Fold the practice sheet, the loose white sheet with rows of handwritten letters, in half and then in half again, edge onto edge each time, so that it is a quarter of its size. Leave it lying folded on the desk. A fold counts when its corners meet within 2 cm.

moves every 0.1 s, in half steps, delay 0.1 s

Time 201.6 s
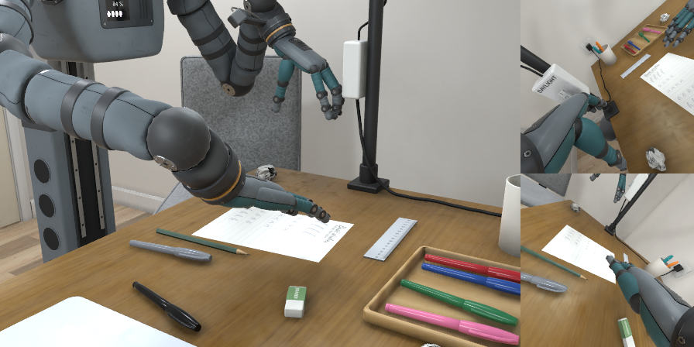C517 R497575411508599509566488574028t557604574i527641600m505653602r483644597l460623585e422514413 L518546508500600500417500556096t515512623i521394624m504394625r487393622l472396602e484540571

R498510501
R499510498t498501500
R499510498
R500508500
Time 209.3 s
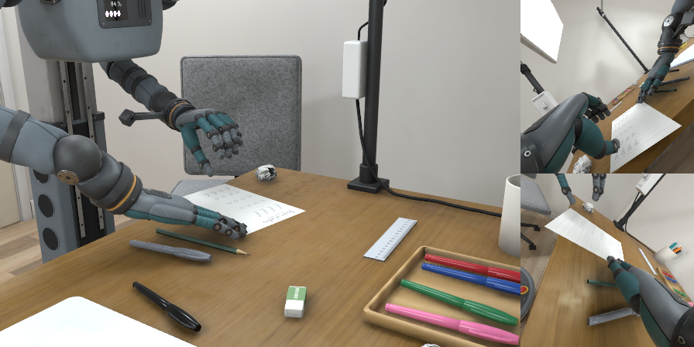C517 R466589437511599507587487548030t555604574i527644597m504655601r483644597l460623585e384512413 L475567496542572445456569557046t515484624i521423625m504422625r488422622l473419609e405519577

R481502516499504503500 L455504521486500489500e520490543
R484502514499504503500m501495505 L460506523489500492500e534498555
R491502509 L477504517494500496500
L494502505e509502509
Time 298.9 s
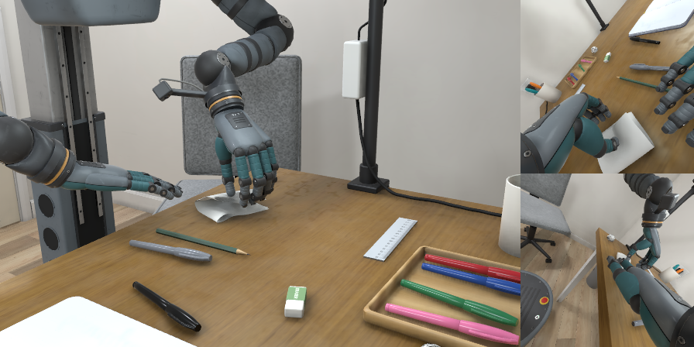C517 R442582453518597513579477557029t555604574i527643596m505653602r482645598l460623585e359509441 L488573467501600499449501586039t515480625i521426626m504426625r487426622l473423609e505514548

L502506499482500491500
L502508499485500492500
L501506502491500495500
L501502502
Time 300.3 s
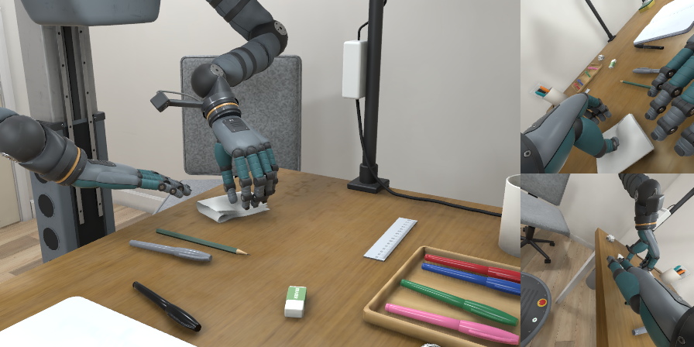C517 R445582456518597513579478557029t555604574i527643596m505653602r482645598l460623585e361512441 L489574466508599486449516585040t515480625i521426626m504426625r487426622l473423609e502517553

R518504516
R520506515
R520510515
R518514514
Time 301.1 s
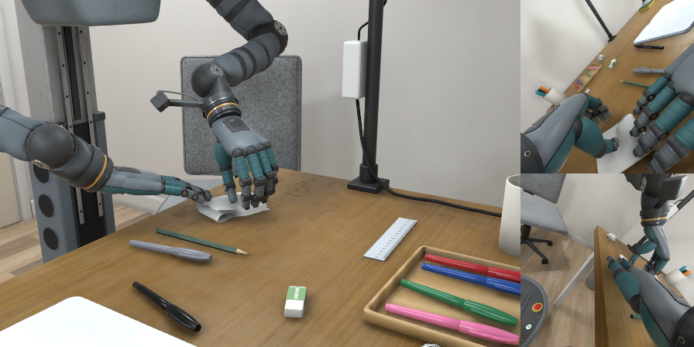C517 R453586461518597513579478557029t555604574i527643596m505653602r482645598l460623585e367519444 L489574466508599486449516585040t515481625i521426626m504426625r487426622l473423609e502517553

R500514500
R500512500
R500510500
R499510503
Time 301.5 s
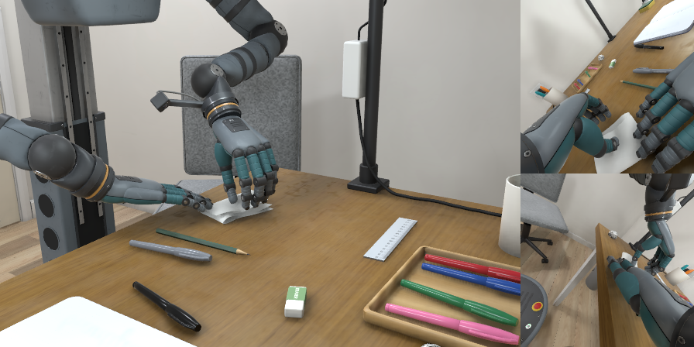C517 R453590460518597513579477557029t555604574i527643596m505653602r482645598l460623585e368520445 L489574466508599486449516585039t515480625i521426626m504426625r487426622l473423609e502517553

R499508503
R500508500m499499501
R500506500m500498502
Rm499497503
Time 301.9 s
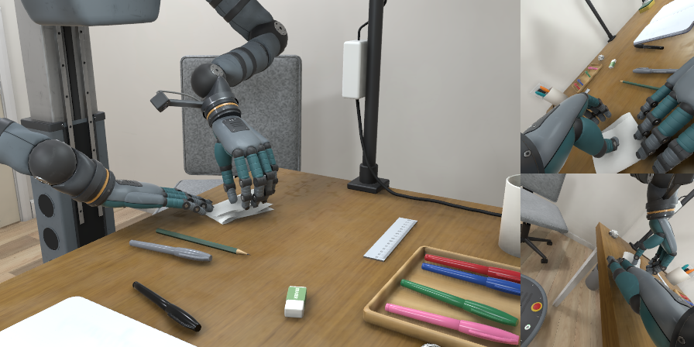C517 R453591460519597513579477557030t555604574i527643596m505655600r482645597l460623585e369521446 L489574466508599486449516585039t515480625i521426626m504426625r487426622l473423609e502517553

hold
Rm499496504
Rm499496505r501499501
R498506501m499495505
R497510499m500495506
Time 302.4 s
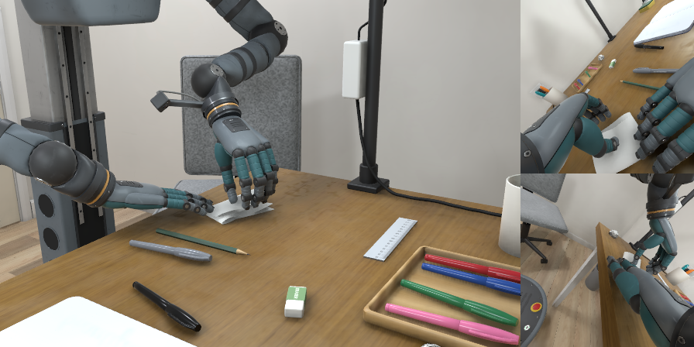C517 R453592461519597513579476557030t555604574i527643596m504655599r482645597l460623585e369521446 L489574466508599486449516585039t515480625i521426626m504426625r487426622l473423609e502517553

R497512499
Rm499494507
R498512501i500501500m499493508r500498502
Rm499492509r500498503
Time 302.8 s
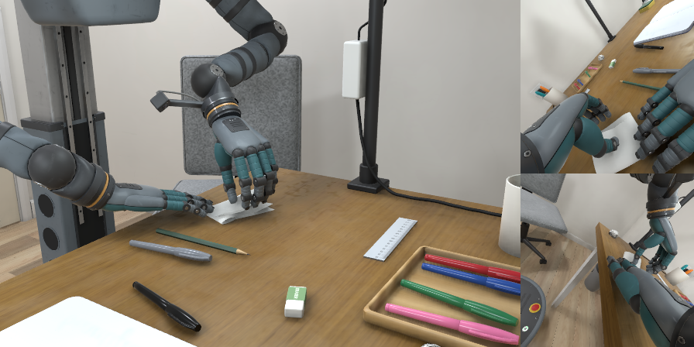C517 R454592461521597514579475557031t555604574i527643596m505656598r483646596l460623585e369521446 L489574466508599486449516585039t515480625i521426626m504426625r487426622l473423609e502517553

R496512500i500499502m499491510
R496514500i500499501r500497504
Ri500499501m499490511
R496514500m499489512
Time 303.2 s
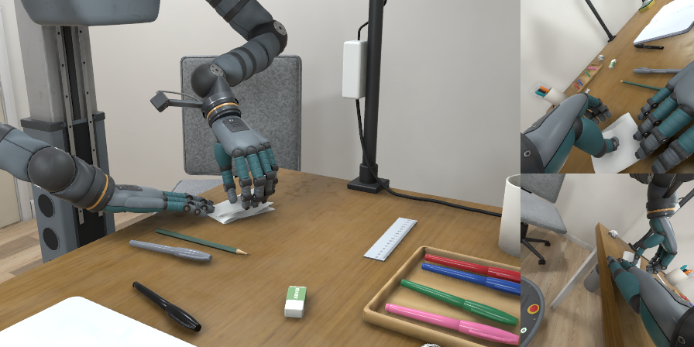C517 R454593461522597514578474556031t555604574i527644596m505656598r482646596l460623585e369522447 L489574466508599486449516585039t515480625i521426626m504426625r487426622l473423609e502517553

Ri500499501m499489513r500496504
R496516500m498488513
Ri500499501m498487513r500496504
Rm499486514r500495505
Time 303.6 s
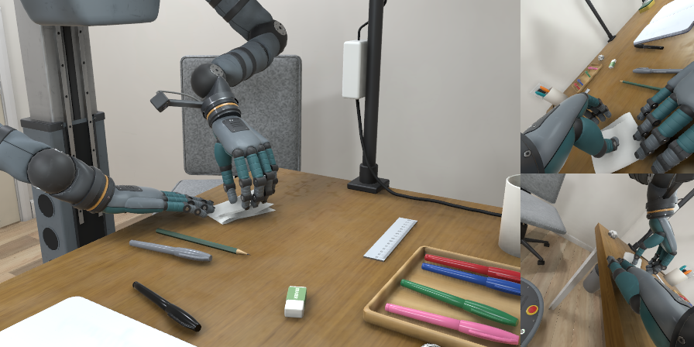C517 R454593461523596515578473556031t555604574i527644596m504656599r482646596l460623585e369522447 L489574466508599486449516585039t515480625i521426626m504426625r487426622l473423609e502517553

R493516499i500499502
Rm499486514
hold
Ri500497503m499485515r500496505
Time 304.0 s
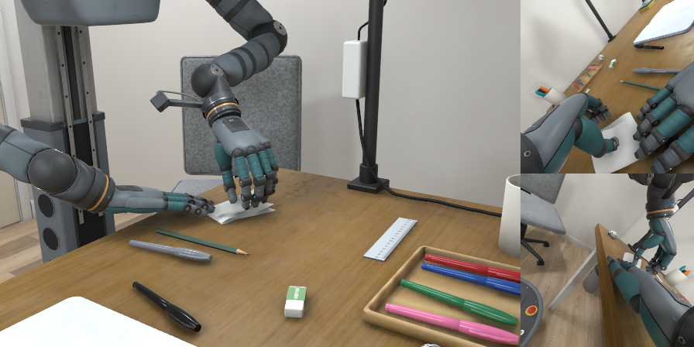C517 R454593461523596515578473556031t555604574i527644597m504655599r482645597l460623585e369522447 L489574466508599486449516585039t515480625i521426626m504426625r487426622l473423609e502517553

Ri499496504 L498496501
Ri500497503m499484515 L498482501
Ri500500499m499484515 L498466501
Ri500500499m499484515 L499462503e514484498
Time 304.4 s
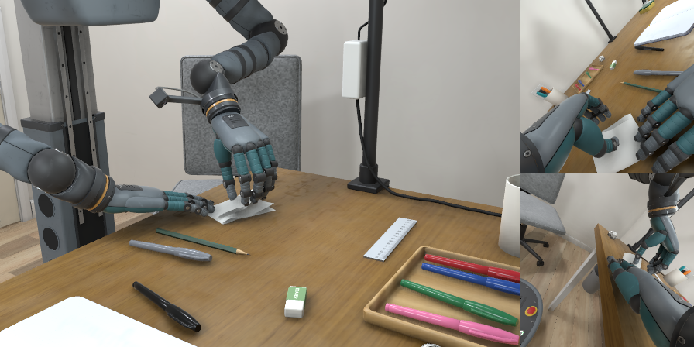C517 R454593461523596515578472556030t555604574i527643598m504655600r482645598l460623585e369522447 L489572466508599486449516585039t515480625i521426626m504426625r487426622l473423609e503516553

Rm499484515 L501466502502500499500
Rm499484516 L504470498505500502500
L502474495510500507500
Ri500501500m499483516 L506476493513500509500
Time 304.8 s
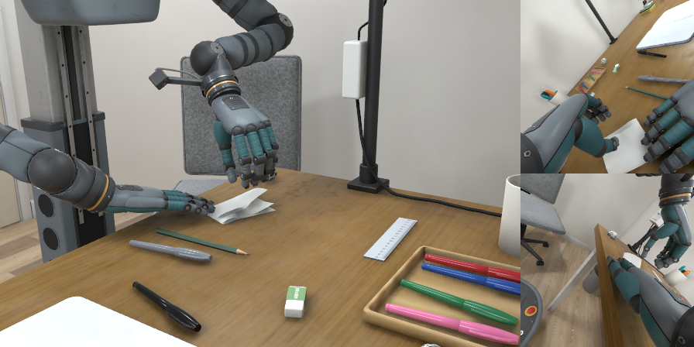C517 R454593461523596515578472556030t555604574i527643597m504655600r482645598l460623585e369522447 L489564465507599489449513585039t515480625i521426626m504426625r487426622l473423609e506513552

L509478491518500509500
Rm499482516 L510480489519500511500
L511482486519500513500
R490520498m498482516 L516486486521500512500
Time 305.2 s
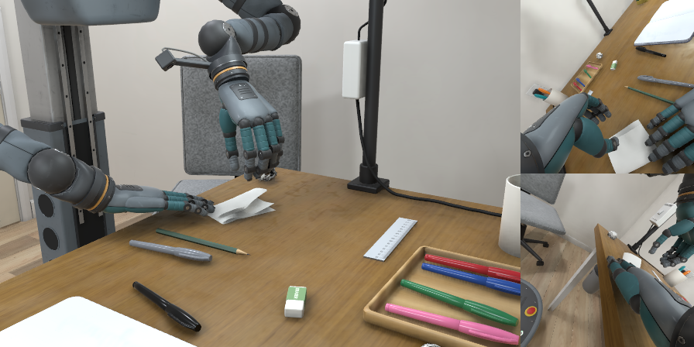C517 R454593461523596515578472556030t555604574i527644597m504654601r482645598l460623585e369522447 L491560464499600502448498586039t515480625i521426626m504426625r487426622l473423609e509509545

Rm498482517 L516490486519500511500
R490518498 L513494485516500510500
Rm499481517r501497504 L512496488512500507500
L508498494506500504500
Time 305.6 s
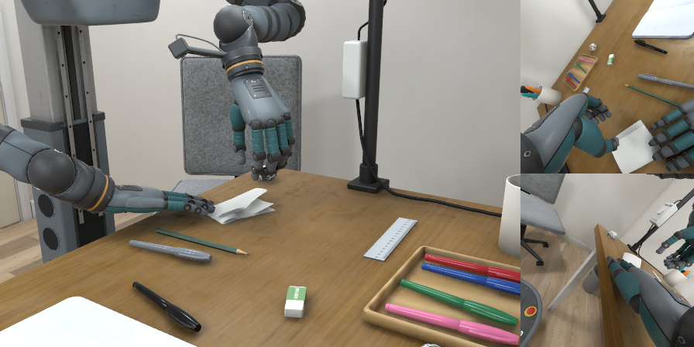C517 R454593461524596515578472556030t555604574i527644597m504654601r482645598l460623585e369522447 L494558460490598515449482584039t515480625i521426626m504426625r487426622l473423609e511506538

hold
Rm498481517 L500498500500500500500
Rm498480517r500497502
hold
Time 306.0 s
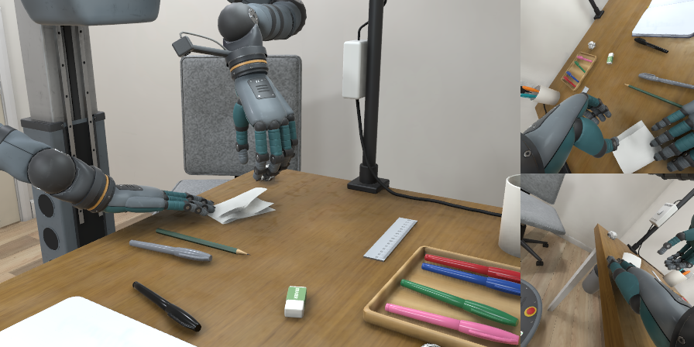C517 R454593461524596515578472556030t555604574i527644597m505654601r482645598l460623585e369522447 L495558460489598517450480584039t515480625i521426626m504426625r487426622l473423609e511505536

L499500503
Rm499480518
R489518496
R491510495
R492500497
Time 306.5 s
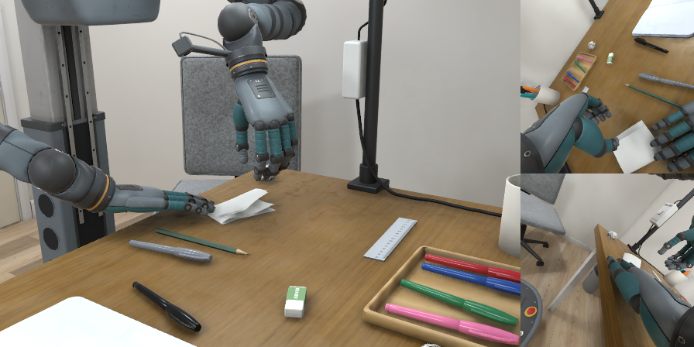C517 R454593461523596515578472556030t555604574i527644597m504654601r482644598l460623585e369522447 L494558460489598517450480584039t515480625i521426626m504426625r487426622l473423609e511505536

R492492497r501499502
R493486499
R496484500m499485512r500502499
R494484501m500490508r499502498
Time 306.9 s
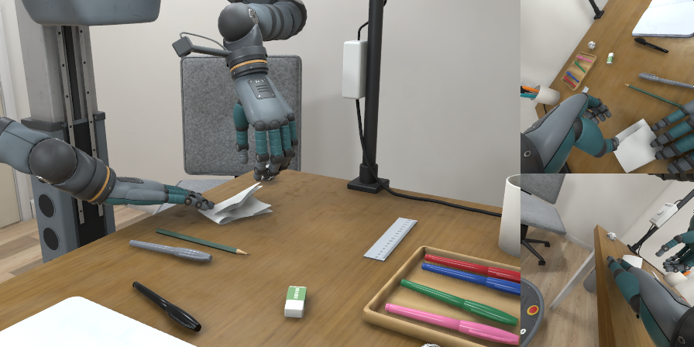C517 R454589461521597514578475557026t555604574i527644597m504646609r483643600l460623585e368520445 L495558460489598517450480584039t515480625i521426626m504426625r487426622l473423609e511505536

R491486504
R489486510m500497503r500501498
R487486515m501500500r500500499
R485486516m501509493
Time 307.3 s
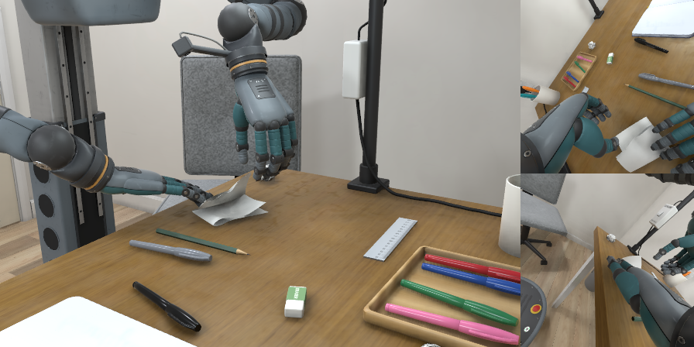C517 R453586461519597513579477557022t555604574i527644597m503638616r482645598l460623585e366518444 L495558460489598517450480584039t515480625i521426626m504426625r487426622l473423609e511505536

R483490517m501512490
R483494517m500510491
R489496510m500505494
R495498504m500503496
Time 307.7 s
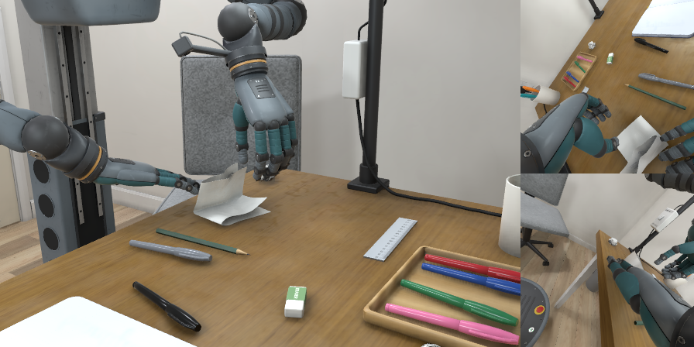C517 R450584465519597513579477557028t555604574i527644597m504649608r482644597l460623585e363516445 L494558460489598517450480584039t515480625i521426626m504426625r487426622l473423609e511505536

Rm500504496
Rm500503497
hold
Lt499507500
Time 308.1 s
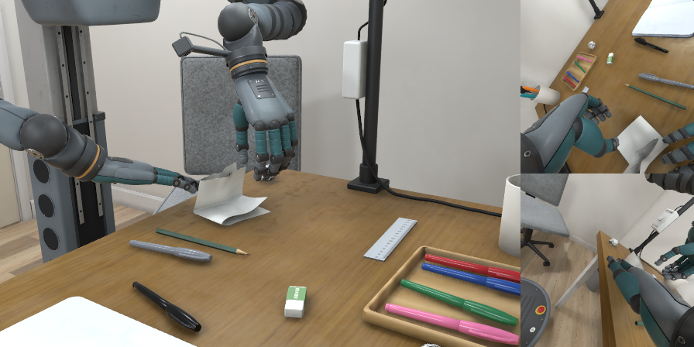C517 R449583465518597513579478557030t555604574i527644597m504653603r482644597l460623585e362516445 L495558460489598517450480584039t515480625i521426626m504426625r487426622l473423609e511505536

Rm500499500 Lt498514500
Rm500499500 Lt498511501
Rm500499500 Lt497513500
Rm500505494 Lt498513499
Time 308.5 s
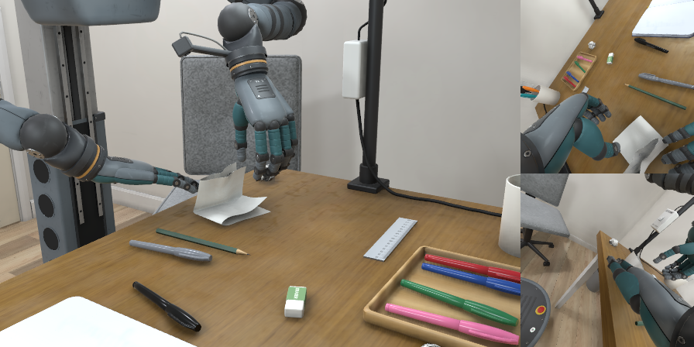C517 R449583465518597513579478557027t555604574i527644597m504649608r482644597l460623585e362516445 L495558460489598517450480584050t513491625i521426626m504426625r487426622l473423609e511505536

Lt498513498
Lt498512498
Lt499509498
Rm500499500 Lt499508498
